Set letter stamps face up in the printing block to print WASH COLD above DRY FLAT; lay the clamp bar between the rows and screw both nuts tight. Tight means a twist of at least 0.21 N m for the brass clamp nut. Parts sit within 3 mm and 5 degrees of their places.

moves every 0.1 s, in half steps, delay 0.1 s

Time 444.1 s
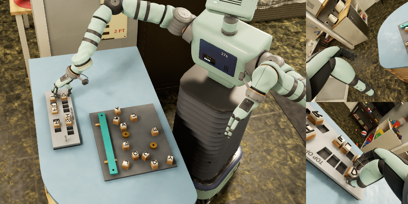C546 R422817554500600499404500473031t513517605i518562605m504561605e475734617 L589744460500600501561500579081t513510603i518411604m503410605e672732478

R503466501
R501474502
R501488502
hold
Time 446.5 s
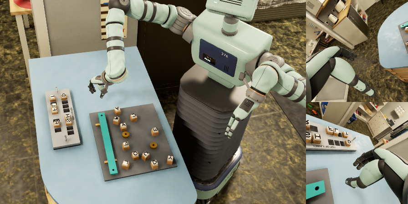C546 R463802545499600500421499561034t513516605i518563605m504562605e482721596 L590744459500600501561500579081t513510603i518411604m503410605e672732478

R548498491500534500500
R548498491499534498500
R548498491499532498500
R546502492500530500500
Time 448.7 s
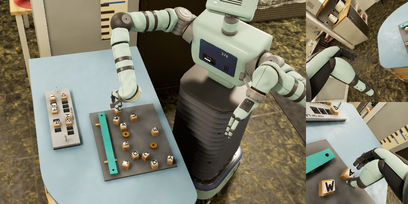C546 R484815539499600499454500589034t513516605i518563605m504562605e485732579 L590744459499600501561500579081t513510603i518411604m503410605e672732478

R499518504
R499510503
hold
hold
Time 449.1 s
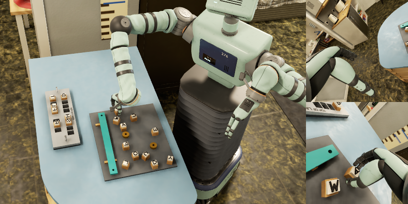C546 R484820540499600499454500589034t513516605i518563605m504562605e485735579 L590744459499600501561500579081t513510603i518411604m503410605e672732478

hold
hold
hold
R499498504
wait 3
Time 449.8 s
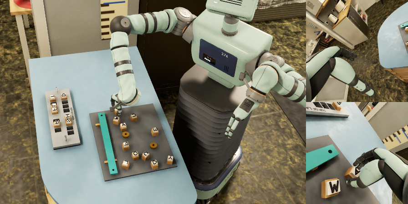C546 R483820540499600499454500589034t513516605i518563605m504562605e485735579 L590744459500600501561500579081t513510603i518411604m503410605e672732478

Rt500506500i500496500m500495500
hold
Rt500506500i500496500m500495500
Rt500505500i500496500m500495500
Rt500505500i500496500m500495500
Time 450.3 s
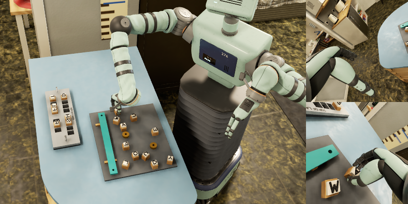C546 R483820540499600499454500589025t513521605i518559605m504558605e485735579 L590744459499600501561500579081t513510603i518411604m503410605e672732478

Rt500500499i500496500m499500500
Rt500505499i500498500m500498499
Rt501513496i499494498m500496498
Rt502521494i499490497m500493498
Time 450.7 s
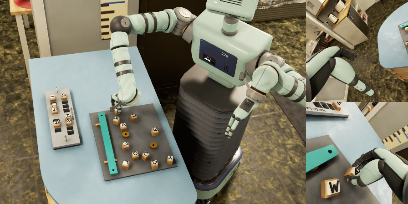C546 R483820540499600499454500589023t513521605i518557605m503557605e485735579 L590744459499600501561500579081t513510603i518411604m503410605e672732478

Rt502521493i499489496m500493497
Ri500488496m500492497
R501488502
R501474502
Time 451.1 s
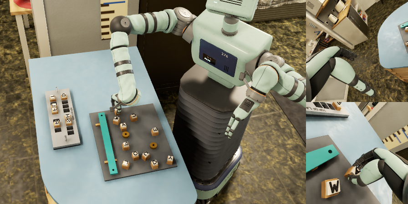C546 R483820540499600499454500589020t513523604i517557605m503556605e485735579 L590744459499600501561500579081t513510603i518411604m503410605e672732478

R501456502
R498440501500498500500
R489442497502490499500
R473458488502476499500
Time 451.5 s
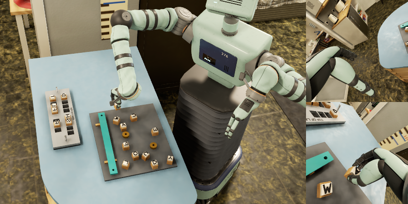C546 R483810539499600499452500588020t513523604i518556605m503556605e485729581 L590744459499600501561500579081t513510603i518411604m503410605e672732478

R460476479500468500500
R457490478500464500500
R457496478501464502500
R457498478499464503500
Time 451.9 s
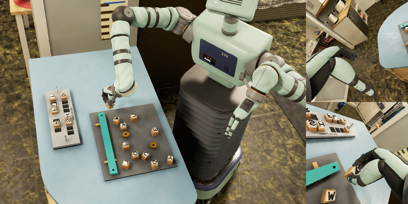C546 R474805535500600500432500574020t513523604i518556605m503556605e487725581 L590744459500600501561500579081t513510603i518411604m503410605e672732478

R457498476498462501500
R457498476500462500500
R457498476500464500500
R456500474498464501500
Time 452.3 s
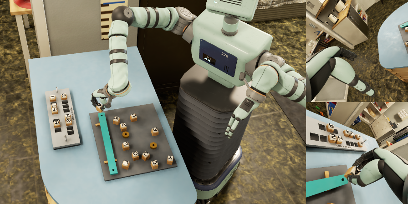C546 R464805529500600501414500551020t513523604i518556605m503556605e486725581 L590744460499600501561500579081t513510603i518411604m503410605e672732478

R458500473498464501500
R461498475499462503500
R461498477498462501500
R459496477498464501500t500520493
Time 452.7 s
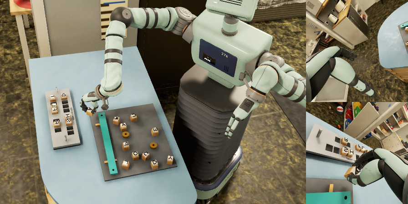C546 R455806522500600501403500525020t513523604i518556605m503556605e485727582 L590744459499600501561500579081t513510603i518411604m503410605e672732478

R459496477498464501500
R459498477498464501500
R457498476498462501500
R457498478498462501500
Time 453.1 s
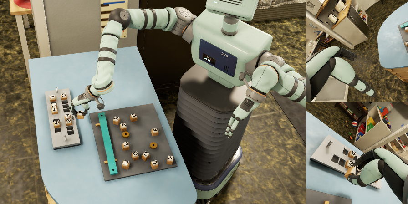C546 R446805516500600501400500498020t512523604i518556605m503557605e483730584 L590744459499600501561500579081t513510603i518411604m503410605e672732478

R460502479498466501500
R463510482498470501500
R475520487498476501500
R490528495498488501500
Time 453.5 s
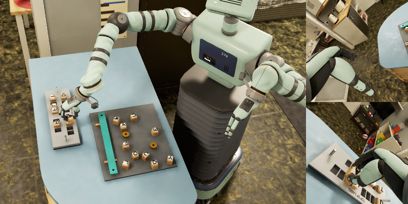C546 R437807511500600501404500473020t512523604i518556605m503557605e482735585 L590744460499600501561500579081t513510603i518411604m503410605e672732478

R497528499
R501520502
R501510504t502519494
hold
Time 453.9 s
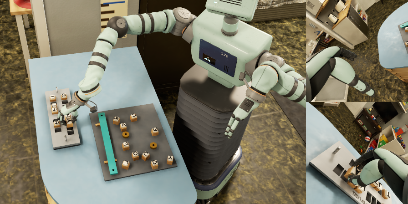C546 R436813511500600500404500470020t512523604i518556605m503557605e481740584 L590744459500600501561500579081t513510603i518411604m503410605e672732478

R503498501
hold
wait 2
R501500502497498499500
R499502503
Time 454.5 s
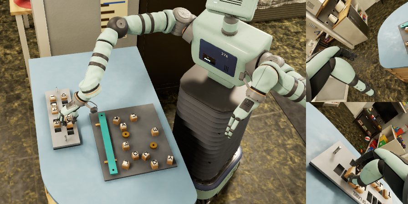C546 R436813511500600500404500470020t512523604i518556605m503557605e481740584 L590744459500600501561500579081t513510603i518411604m503410605e672732478

R499506504
R501510504
R501508502
R501504502
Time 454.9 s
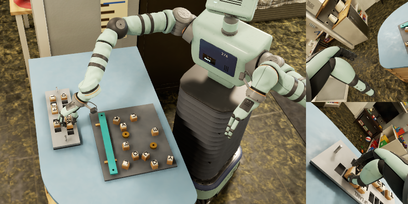C546 R436815511500600499405500470020t512523604i518556605m503557605e481742584 L590744460500600501561500579081t513510603i518411604m503410605e672732478

hold
Rt503520493
hold
hold
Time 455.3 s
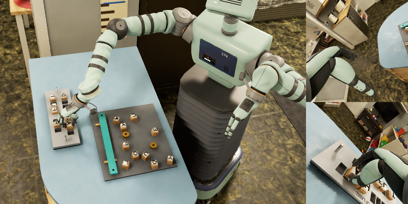C546 R436817511500600499405500470020t512523604i518556605m503556605e481742584 L590744460500600501561500579081t513510603i518411604m503410605e672732478

R503498501
R503500501
R501500504
R501500504
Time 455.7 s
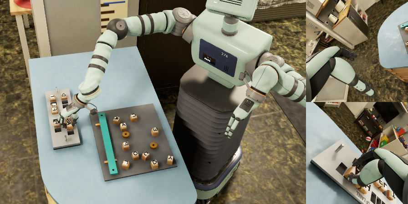C546 R436817510500600499405500470020t513523604i518556605m503556605e481742584 L590744459500600501561500579081t513510603i518411604m503410605e672732478

R501500502
R501500502
hold
R501500502
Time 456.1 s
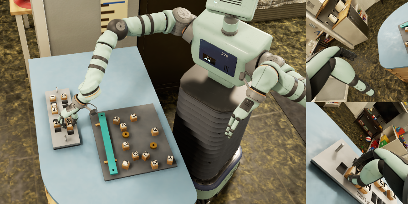C546 R436817511500600499405500470020t513523604i518556605m503556605e481743584 L590744460499600501561500579081t513510603i518411604m503410605e672732478

R501500502
hold
R501500504
hold
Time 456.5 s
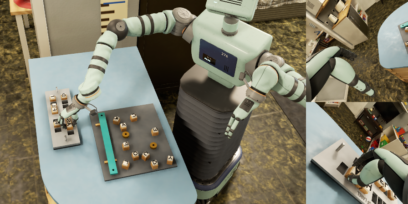C546 R436818510500600499405500470020t513523604i518556605m503556605e481743583 L590744460500600501561500579081t513510603i518411604m503410605e672732478

R501500502
hold
R501498502
R501500502
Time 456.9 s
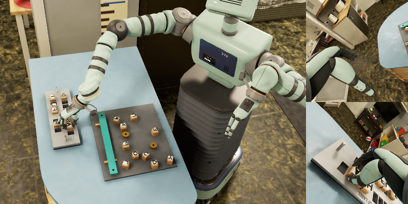C546 R436818511500600499405500470020t513523604i518556605m503556605e481743583 L590744460500600501561500579081t513510603i518411604m503410605e672732478

hold
R501500502
hold
R501500504
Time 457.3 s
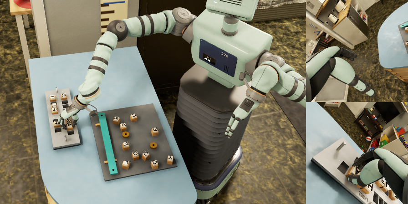C546 R436819510500600499405500470020t513523604i518556605m503556605e481744583 L590744460500600501561500579081t513510603i518411604m503410605e672732478

hold
R501500502
hold
R501500502
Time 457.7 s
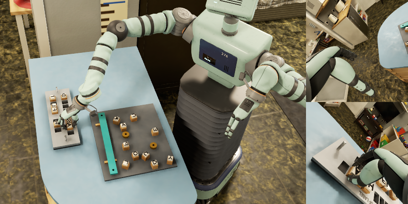C546 R436820511500600499405500470020t513523604i518556605m503556605e481744583 L590744460500600501561500579081t513510603i518411604m503410605e672732478

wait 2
R501498502t501510498i499494499m501496499
Rt500501500i500499500m500499500
Rt500499500i500501500m500501500
Rt500499500i500502500m500502500
Rt500499500i500502500m500503500
Rt500498500i500503500m500503500
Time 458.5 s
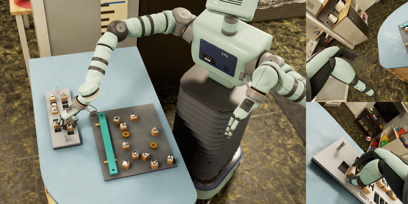C546 R436820510500600499405500470024t512521605i518558605m503558605e481744583 L590744459500600501561500579081t513510603i518411604m503410605e672732478

Rt500498500
Ri501500500
Rt500498500i500499500m500501500
Ri499500500
R501494504i499501500
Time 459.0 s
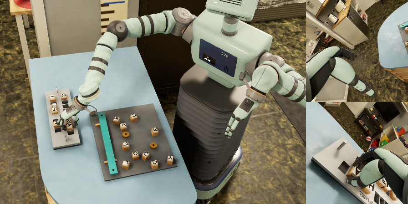C546 R436820510500600499405500470029t512518605i518559605m503561605e481744583 L590744460500600501561500579081t513510603i518411604m503410605e672732478

R501490504
R501482502
R501472502i500501500
R501460504
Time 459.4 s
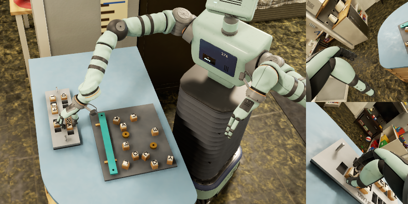C546 R435817510500600499405500470030t512518605i517560605m503561605e481743584 L590744459500600501561500579081t513510603i518411604m503410605e672732478

R501448504
R503438503
R503434503
R503440503
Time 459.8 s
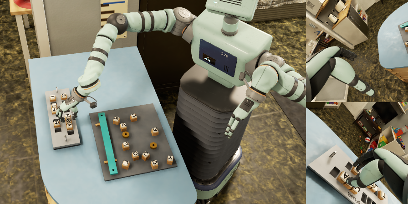C546 R436806511500600499405500470031t512518605i517561605m503561605e481737586 L590744460500600501561500579081t513510603i518411604m503410605e672732478

R503452503
R503468501
R503484501
hold
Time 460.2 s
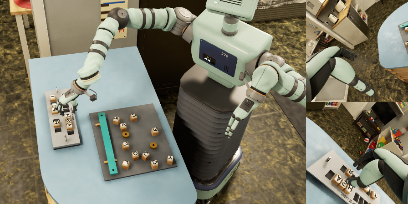C546 R436797511500600499405500470031t512518605i517561605m503561605e481731587 L590744460500600501561500579081t513510603i518411604m503410605e672732478

hold
hold
R504498501497500497500
R511502496493500492500
R524508490489504485500
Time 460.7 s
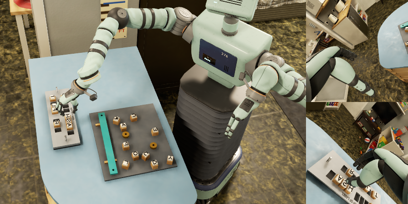C546 R437797510502600497405501470031t512518605i517561605m503561605e481731588 L590744460500600501561500579081t513510603i518411604m503410605e672732478

R536510482483506478500e501506496
R548512474476510470500
R561510468470514459500e496514501
R570508463465516450500e497512503
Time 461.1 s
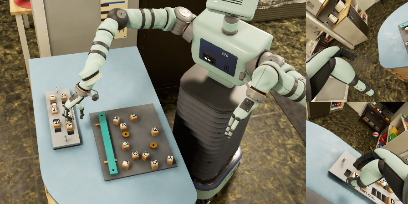C546 R446800504521596482405516474031t512518605i517561605m503561605e481733588 L590744460499600501562500579081t513510603i518411604m503410605e672731478

R577496457461522443500e495512506
R582482453457528436500e494516508
R582472453456534428500e492520509
R577456452456540422500e492520509
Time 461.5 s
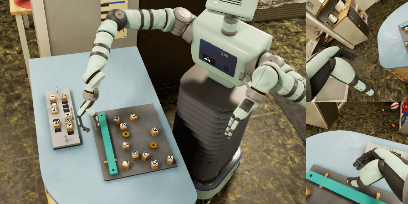C546 R464798493552568449416551482031t512518605i517561605m503561605e480735590 L590744459499600501561500579081t513510603i518411604m503410605e672732478

R565446452456546413500e491524511
R547432456458550406500e491522511
R528426464462556401500e492524513
R506428473467560395500e492526515
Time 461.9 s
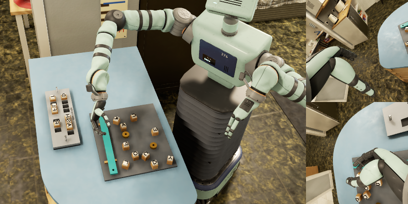C546 R477785481552508415458589483031t512518605i517561605m503561605e478738593 L590744459500600501561500579081t513510603i518411604m503410605e672732478

R486434483472564391500
R471450495477566388500
R462470506483566386500
R455492516491564385500
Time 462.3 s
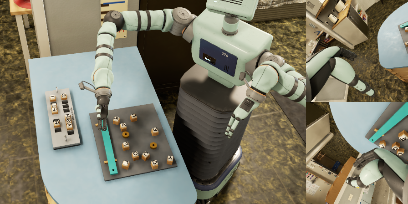C546 R473772477502470405519594471031t512518605i517561605m503561605e476742597 L590744460499600501561500579081t513510603i518411604m503410605e672732478

R460512525497562385500e494520514
R469532535503560390500
R484548543510558394500e494518514
R502554547515554396500e496516514
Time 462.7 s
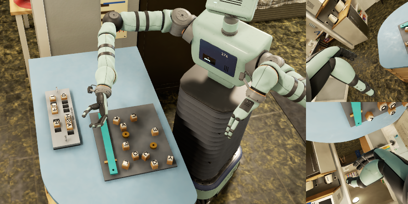C546 R461777484434503425568546443031t512518605i517561605m503561605e475745601 L590744460499600501562500579081t513510603i518411604m503410605e672732478

R519560553519550402500
R534556554523546407500e500508513
R549552556525540414500e499512511
R559542555528534422500e499510509
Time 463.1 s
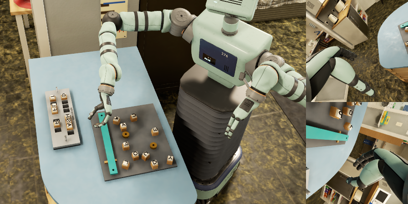C546 R465790495434558452563510423031t512518605i517561605m503561605e474748605 L590744459500600501561500579081t513510603i518411604m503410605e672732478

R563534551528528430500
R563524547526522437500e498508507
R560514544525518446500
R554506539523514455500e499508504
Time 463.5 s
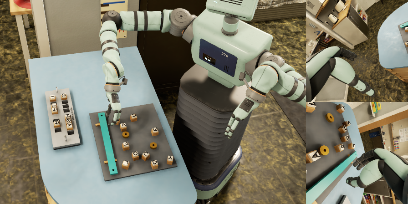C546 R480800507468593480545497411031t512518605i517561605m503561605e473750608 L590744459500600501562500579081t513510603i518411604m503410605e672732478

R548500533520512462500
R538500528516508470500
R525498519512504479500e499508498
R516496512507502489500
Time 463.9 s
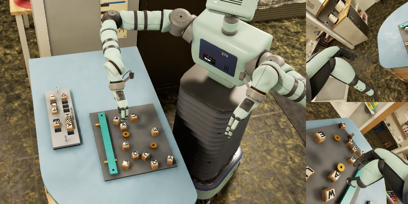C546 R492801515497600498536499407031t512518605i517561605m503561605e473750610 L590744460500600501561500579081t513510603i518411604m503410605e672732478

R508498506503500495500
hold
R501496502500500500500
hold
